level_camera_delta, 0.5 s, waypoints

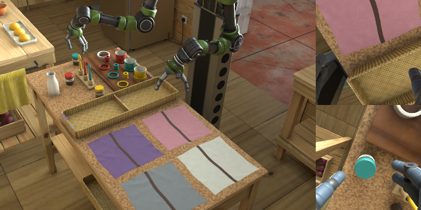R -430 1079 1892, 0 100 0, 91 0 -42, 75, tips 0 -47 146, 12 45 147, -12 46 147. L 106 1057 1495, -5 100 -2, -100 -5 -8, 126, tips 0 75 145, 12 -74 147, -12 -74 147. Base. Camera 1183, 2 61 79, 100 -3 0

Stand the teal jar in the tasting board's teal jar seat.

R490543498500500501499t500500500i500499500m500500500 L500500500 B500500500
